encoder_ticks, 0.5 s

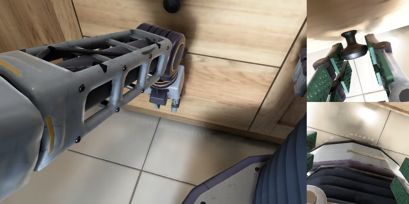R joints 27 16 -73 97 30 -90 72, 347 53 346, 0 0 -100, 0 -100 0, 112. L joints -18 22 -9 86 15 -44 10, 406 350 178, 37 0 -93, 0 -100 0, 33. Torso joints 34. Camera 26 261 616, 62 21 -75, 29 -96 -2
2355,2226,1212,3154,2391,1019,2864,112,1845,2297,1949,3031,2222,1544,2162,33,34

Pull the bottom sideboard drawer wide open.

2355,2226,1212,3155,2391,1019,2865,112,1790,2302,1960,3070,2214,1558,2172,0,34
